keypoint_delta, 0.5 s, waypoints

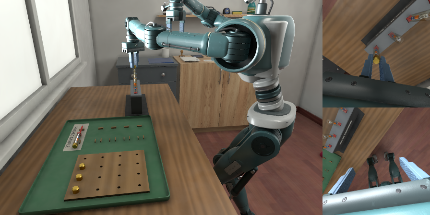R 71 111 1210, 0 100 0, 55 0 84, 110. L -144 258 1232, 0 100 0, -75 0 -66, 17. Base. Camera 442, 0 38 93, 100 0 0

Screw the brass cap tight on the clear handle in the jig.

R500500500 L500500500499500518502500481
